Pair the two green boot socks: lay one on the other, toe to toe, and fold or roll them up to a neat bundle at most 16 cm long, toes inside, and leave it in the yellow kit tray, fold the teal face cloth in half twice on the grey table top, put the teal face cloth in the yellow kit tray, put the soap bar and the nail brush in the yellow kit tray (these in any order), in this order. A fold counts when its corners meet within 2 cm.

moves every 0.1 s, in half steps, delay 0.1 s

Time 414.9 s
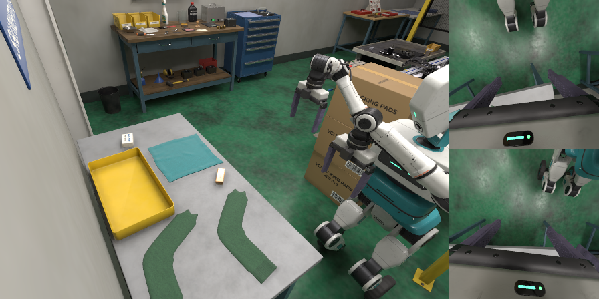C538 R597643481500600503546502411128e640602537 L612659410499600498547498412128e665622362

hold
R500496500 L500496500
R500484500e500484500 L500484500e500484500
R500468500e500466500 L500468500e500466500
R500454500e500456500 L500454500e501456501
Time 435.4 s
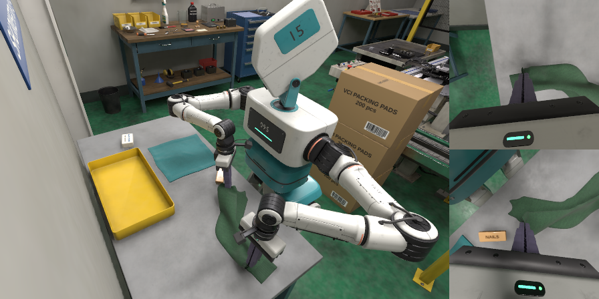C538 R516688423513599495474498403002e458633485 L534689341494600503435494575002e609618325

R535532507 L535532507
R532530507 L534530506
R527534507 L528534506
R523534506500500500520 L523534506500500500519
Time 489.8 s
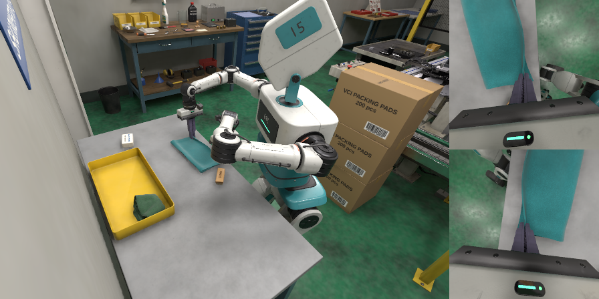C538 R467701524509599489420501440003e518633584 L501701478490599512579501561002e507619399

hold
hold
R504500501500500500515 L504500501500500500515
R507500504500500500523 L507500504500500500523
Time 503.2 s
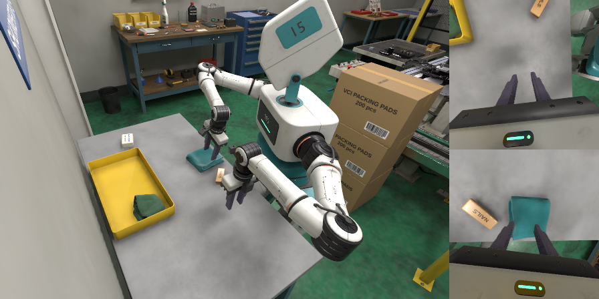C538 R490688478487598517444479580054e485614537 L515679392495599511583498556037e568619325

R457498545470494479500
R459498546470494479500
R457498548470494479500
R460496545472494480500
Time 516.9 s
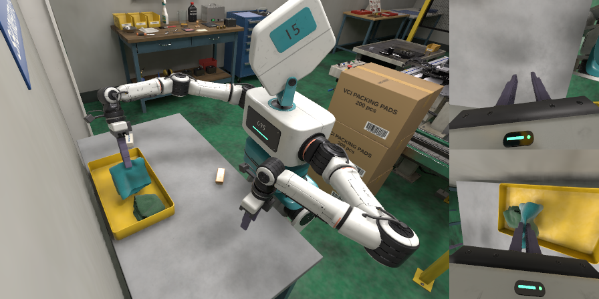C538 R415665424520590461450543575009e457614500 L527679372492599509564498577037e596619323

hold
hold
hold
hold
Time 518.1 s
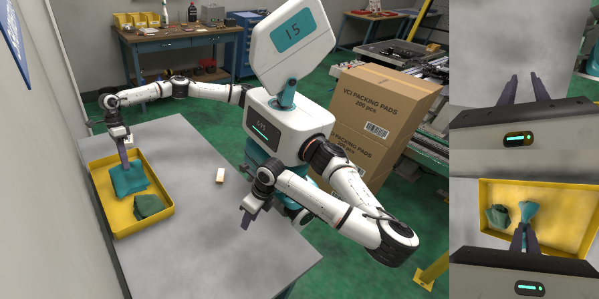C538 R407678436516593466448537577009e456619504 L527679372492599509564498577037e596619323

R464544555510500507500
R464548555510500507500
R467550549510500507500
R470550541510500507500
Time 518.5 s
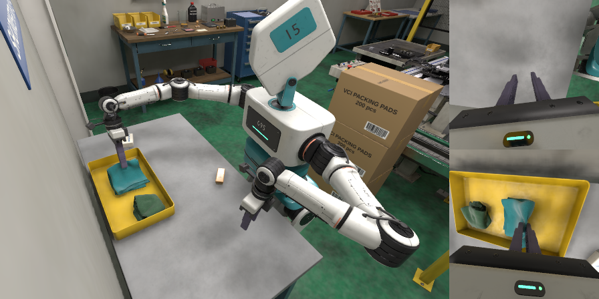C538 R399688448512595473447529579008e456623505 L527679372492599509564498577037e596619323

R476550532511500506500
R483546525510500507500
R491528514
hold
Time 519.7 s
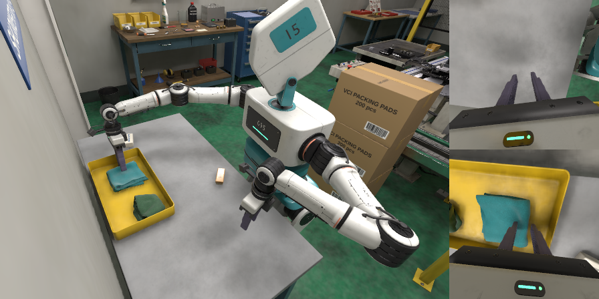C538 R392699458507598481445520581047e456628503 L527679372492599509564498577037e596619323

R491500511
hold
R499498501
R499484501
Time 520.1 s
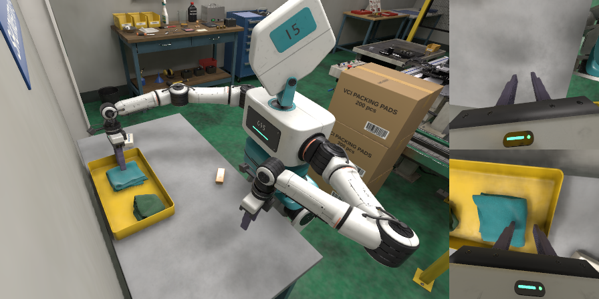C538 R390699460507598481445520581050e456628503 L527679372492599509564498577037e596619323

R497466503
R501446496
R507434490
R507454490
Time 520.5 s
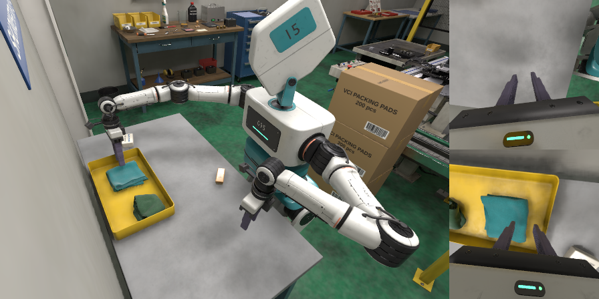C538 R391691459506598481445520581050e456625504 L527679372492599509564498577037e596619323

hold
hold
hold
R509498489501486504540
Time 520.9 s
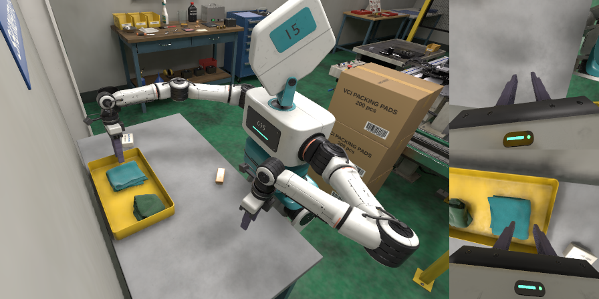C538 R391687459506598481445519581050e456622504 L527679372492599509564498577037e596619323

R514494477504472510540
R514492475507466513540
R516494476507464513540
R517492475506464511540e500482500
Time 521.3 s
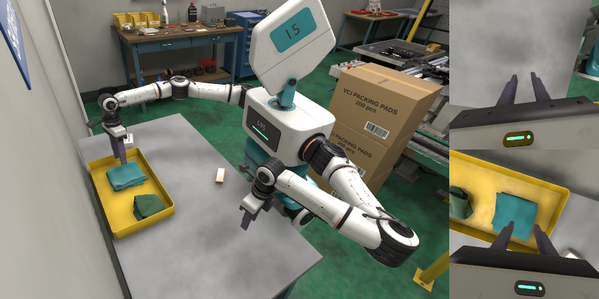C538 R394685454503599486428512569067e456620505 L527679372492599509564498577037e596619323

R516492476506466511519
R516494473506466511500
R516496473506466511500
R514498472506466511500
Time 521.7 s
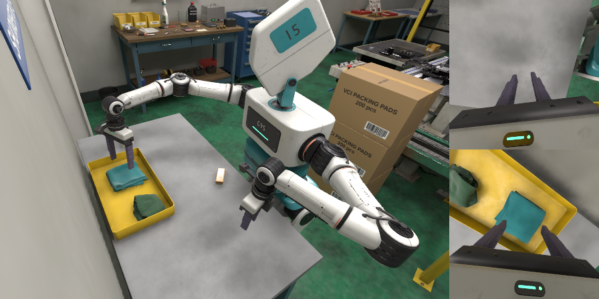C538 R398684448497599490412502548097e457617506 L527679372492599509564498577037e596619323

R516498473506466511500
R516502473506466511500
R513502473506466511500
R514504472506466511500
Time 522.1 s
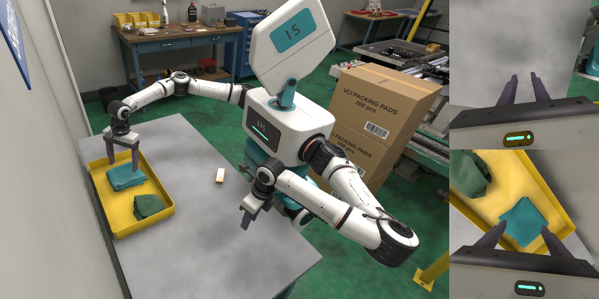C538 R401684441490599493403492523097e457615506 L527679372492599509564498577037e596619323

R516506473506466511500
R516506473506464511500
R514504472506464511500
R514506472506466511500
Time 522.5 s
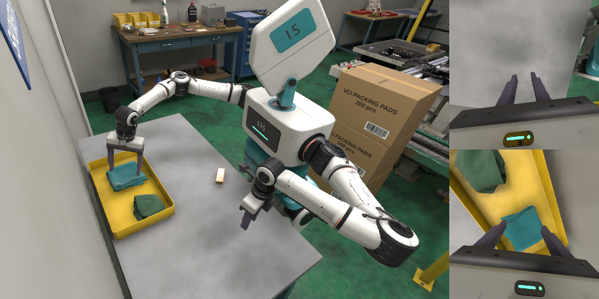C538 R405685435483598494402483496097e457615505 L527679372492599509564498577037e596619323

R514506475507470510500
R510504485503480506500
hold
R499500501500500500500
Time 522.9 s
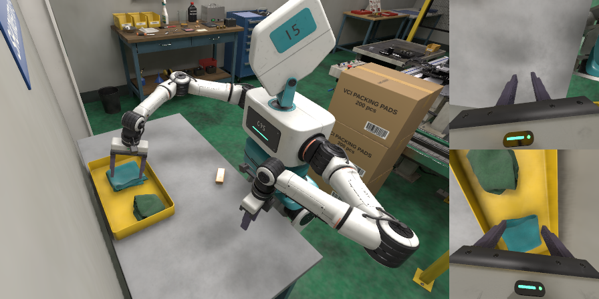C538 R408686430478597493405477477097e457614503 L527679372492599509564498577037e596619323

R500500500
R501504499500500500495
R500526500
R499550499500502503500
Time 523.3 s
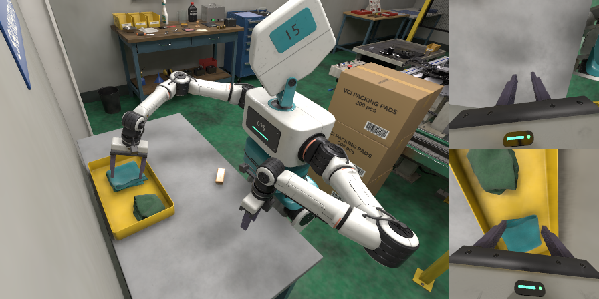C538 R408686430478597493406477477097e457615503 L527679372492599509564498577037e596619323

R499552499500502503505
R499538499
R500526500
R500518500500500500504
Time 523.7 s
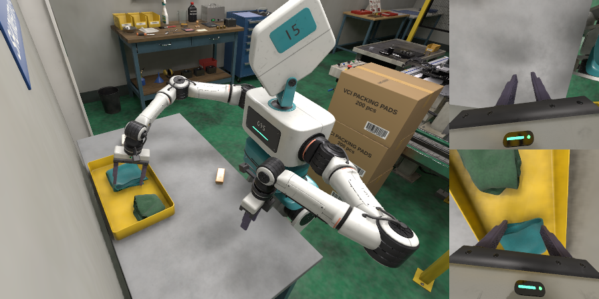C538 R408696430477597494406476478092e456619503 L527679372492599509564498577037e596619323

R501510501499498499500
R503504506500494497505e501492507
R504502507500494497500e500494506
R504502504501494499504
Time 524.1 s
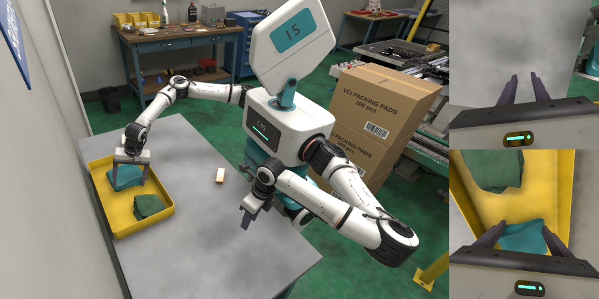C538 R408698430478597493406477475100e456619503 L527679372492599509564498577037e596619323

R504502504501492499500
R504502504500492497505
R504502504500494497500
R504502504501496499500
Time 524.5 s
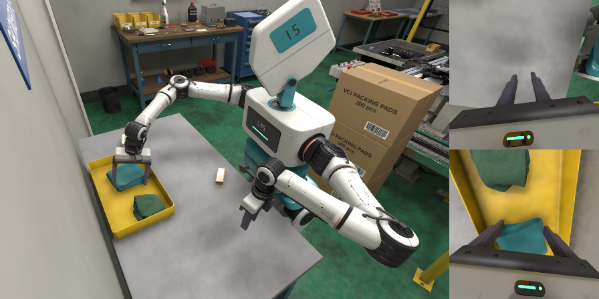C538 R409698431480598492407479470109e456619504 L527679372492599509564498577037e596619323

hold
R499502501500498500500
hold
hold
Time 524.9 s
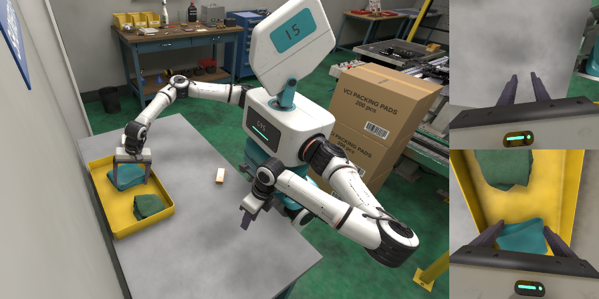C538 R410698431481598493407480468109e456619505 L527679372492599509564498577037e596619323

R496468504499506499490
R493438510497514497490
R487440515496522493460
R483462523494530489460
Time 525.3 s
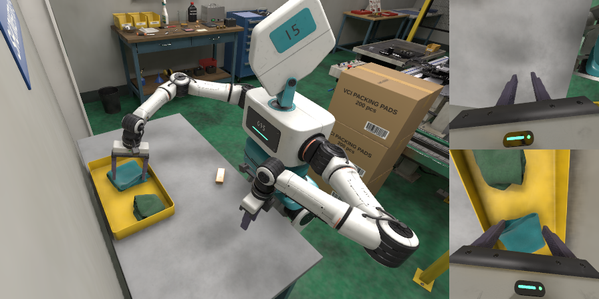C538 R408690433482598492405481475092e457617506 L527679372492599509564498577037e596619323

R481476527492534489469
R483480528492536489500
R481484527493536487500
R481492527493534487500
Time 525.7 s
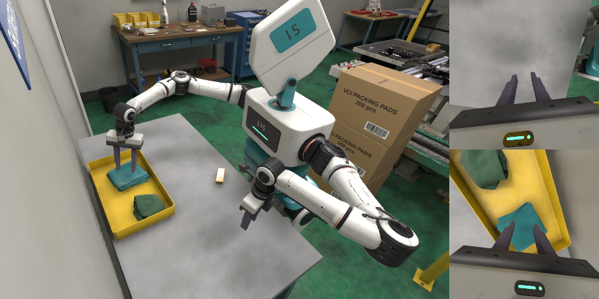C538 R404684439490599490401490502050e457615508 L527679372492599509564498577037e596619323

R481500527494534489500
R481502527493534490500
R483504525492534489500
R483504528492536489500
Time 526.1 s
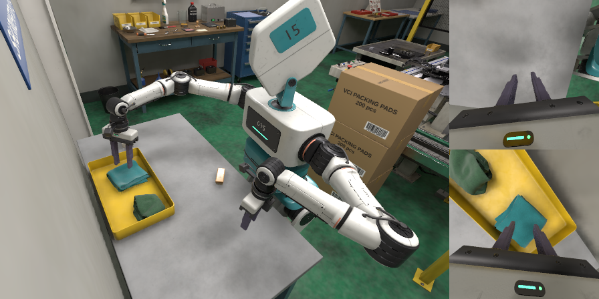C538 R399684446495599487404499528050e457617509 L527679372492599509564498577037e596619323

R481504527494536489500
R481504527494534489500
R481506524492534489500
R480506525492534489500
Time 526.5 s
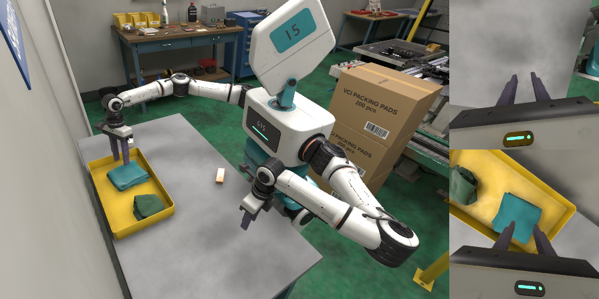C538 R395685452500598482415510552050e457619510 L527679372492599509564498577037e596619323

R480504525494534489500
R483504523494532489500
R489502514496520493500
hold
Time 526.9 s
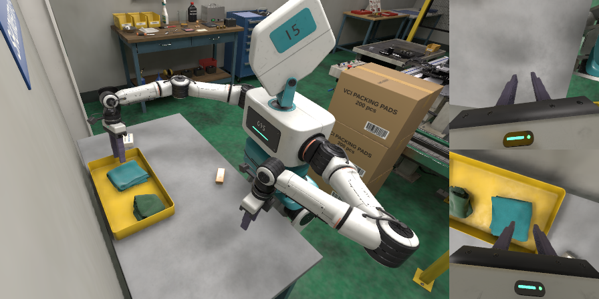C538 R391686458504597476432520570050e456621510 L527679372492599509564498577037e596619323

R500500500
hold
R500504500
R501528499499498499500
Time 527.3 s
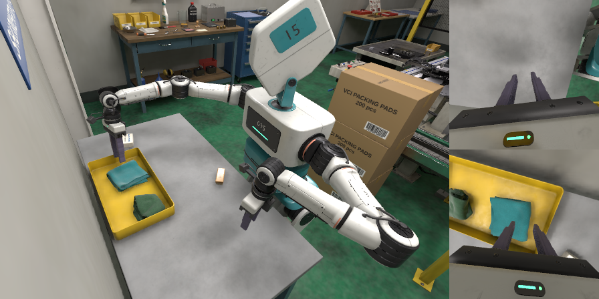C538 R391686458504597476432520571050e456621510 L527679372492599509564498577037e596619323

R503554497497498497500
R501560496496498499500
R501552496496498499500
R501538499499498499500
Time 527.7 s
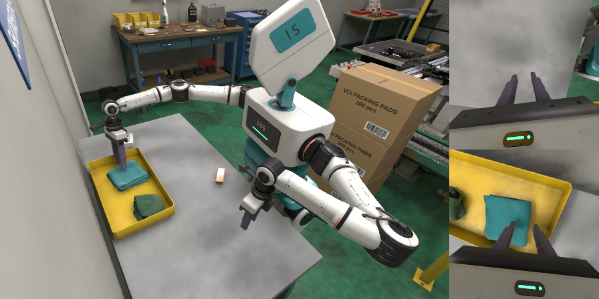C538 R391697457506596474432523569050e456626509 L527679372492599509564498577037e596619323

R501524499
R504512496
R509506492500500500486
R513506487
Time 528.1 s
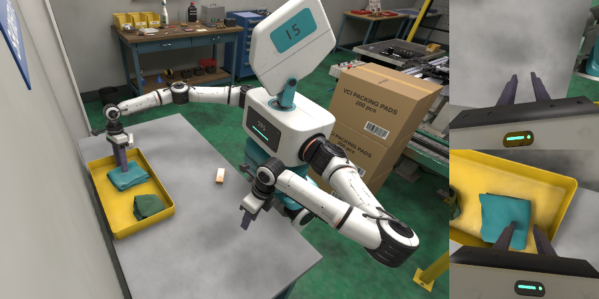C538 R392701457506596473431523569050e456629509 L527679372492599509564498577037e596619323

R513504487500500500468
R514504486
R513504490503500500490
R513506490501500499490
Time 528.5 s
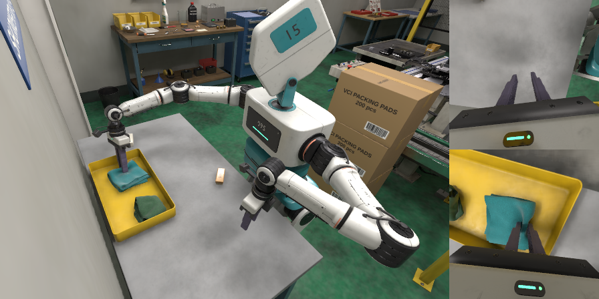C538 R395700454506596473431523569015e456628510 L527679372492599509564498577037e596619323

R509506492500500500492
R504508496500500500494
R503506497501500499495
R509482492501500499495e499482496
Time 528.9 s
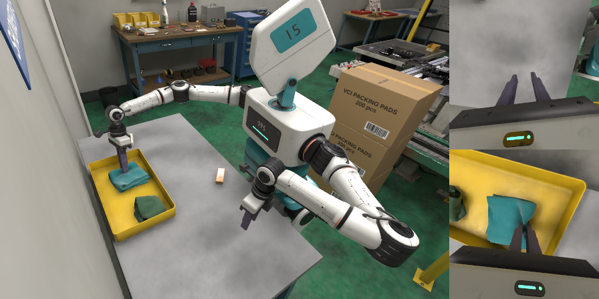C538 R396699453505596473432523569009e456628511 L527679372492599509564498577037e596619323

R513454485503502500495
R516432476504504501500
R520420472506506500500
R524420465506508497500
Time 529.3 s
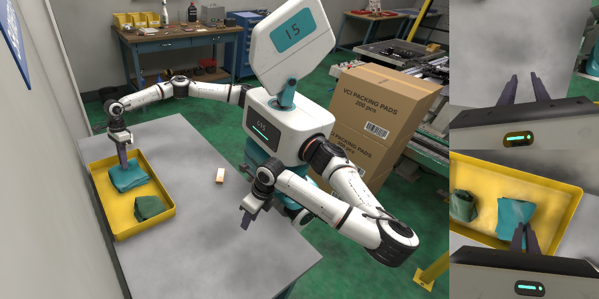C538 R399689449504597476433521571008e456622511 L527679372492599509564498577037e596619323

R529426458501510493500
R531432452500512492500
R533438451500512492500
R537452446497510491500
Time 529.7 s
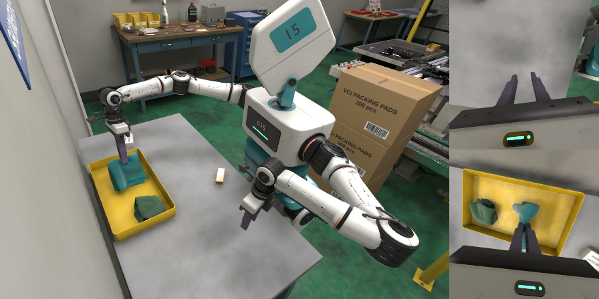C538 R405673439507597477439522576008e457614505 L527679372492599509564498577037e596619323

R540466441494508491500
R540474438494508491500
R537478441494508491500
R523488463
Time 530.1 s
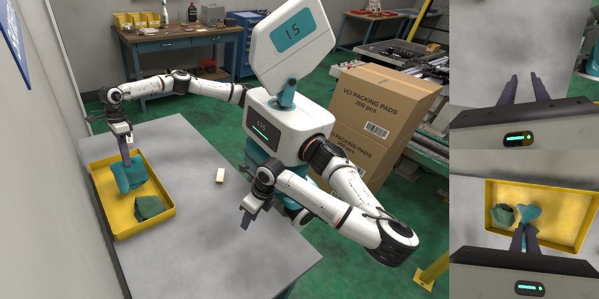C538 R414665427511596474446528579008e458611499 L527679372492599509564498577037e596619323

hold
hold
hold
hold
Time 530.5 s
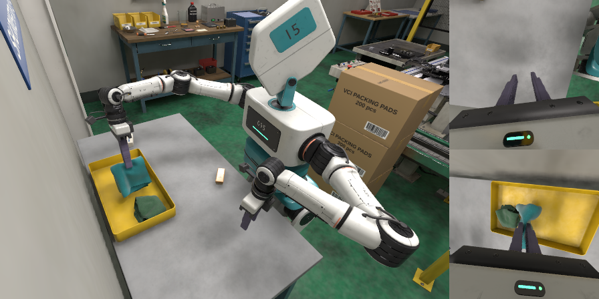C538 R415665424512595473447529579008e458610496 L527679372492599509564498577037e596619323

hold
hold
R500500500499502499500
hold
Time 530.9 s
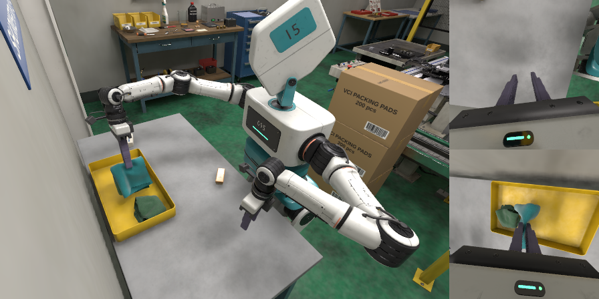C538 R415665424512595473447530579008e458610496 L527679372492599509564498577037e596619323

hold
hold
hold
hold
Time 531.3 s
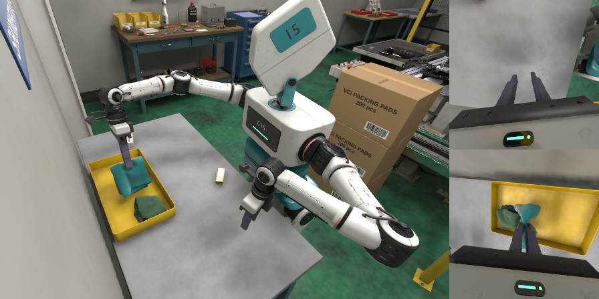C538 R415665424512595472447530580008e458610497 L527679372492599509564498577037e596619323

hold
hold
hold
hold
